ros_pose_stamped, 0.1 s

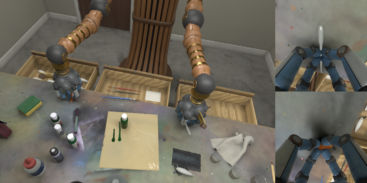R 909 -296 168, 0 1 -100, -85 53 1, 14, tips 0 -16 174, 19 -5 175, -4 17 175, -18 3 175. L 916 310 167, 0 0 -100, 92 -39 0, 6, tips 0 13 177, 12 -1 177, 0 -13 177, -12 1 177. Camera 1433 115 985, -61 -7 -79, -20 98 6
right_pose: {position: {x: 0.9085, y: -0.2963, z: 0.1677}, orientation: {x: -0.486, y: 0.874, z: 0.005, w: 0.004}}
right_gripper: {position: 0.0136}
right_thumb: {thumb_x: 0.0000, thumb_y: -0.0162, thumb_z: 0.1743}
right_index: {index_x: 0.0187, index_y: -0.0045, index_z: 0.1753}
right_middle: {middle_x: -0.0036, middle_y: 0.0170, middle_z: 0.1749}
right_ring: {ring_x: -0.0176, ring_y: 0.0026, ring_z: 0.1750}
left_pose: {position: {x: 0.9162, y: 0.3096, z: 0.1675}, orientation: {x: -0.833, y: -0.553, z: -0.001, w: 0.001}}
left_gripper: {position: 0.0061}
left_thumb: {thumb_x: 0.0000, thumb_y: 0.0131, thumb_z: 0.1772}
left_index: {index_x: 0.0123, index_y: -0.0009, index_z: 0.1770}
left_middle: {middle_x: 0.0002, middle_y: -0.0125, middle_z: 0.1766}
left_ring: {ring_x: -0.0116, ring_y: 0.0006, ring_z: 0.1765}

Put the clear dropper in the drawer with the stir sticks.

right_pose: {position: {x: 0.9090, y: -0.2966, z: 0.1734}, orientation: {x: -0.486, y: 0.874, z: 0.006, w: 0.003}}
right_gripper: {position: 0.0000}
right_thumb: {thumb_x: 0.0000, thumb_y: -0.0066, thumb_z: 0.1687}
right_index: {index_x: -0.0012, index_y: 0.0035, index_z: 0.1632}
right_middle: {middle_x: 0.0034, middle_y: 0.0000, middle_z: 0.1639}
right_ring: {ring_x: 0.0004, ring_y: -0.0043, ring_z: 0.1634}
left_pose: {position: {x: 0.9163, y: 0.3089, z: 0.1726}, orientation: {x: -0.833, y: -0.553, z: 0.000, w: 0.002}}
left_gripper: {position: 0.0000}
left_thumb: {thumb_x: 0.0000, thumb_y: 0.0109, thumb_z: 0.1766}
left_index: {index_x: 0.0100, index_y: 0.0016, index_z: 0.1759}
left_middle: {middle_x: -0.0005, middle_y: -0.0108, middle_z: 0.1757}
left_ring: {ring_x: -0.0094, ring_y: -0.0003, ring_z: 0.1755}
